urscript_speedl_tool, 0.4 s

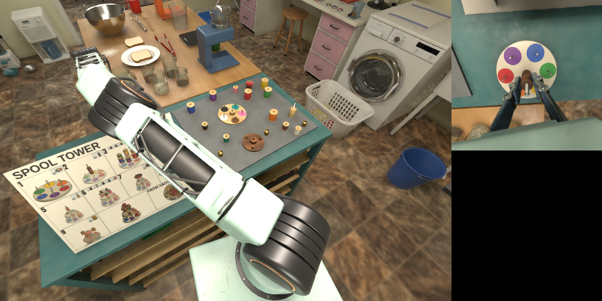R -395 616 557, 0 100 -1, -75 -1 -66, 27. Base. Head -18 54. Camera 699, 0 81 58, 100 0 0

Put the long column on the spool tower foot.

speedl(in_tool([0.000, 0.000, -0.004, -0.01, -0.01, -0.02]), a=5)
rq_move(179)
set_base([0.000, 0.000, 0.000])
set_head([0.00, 0.00])
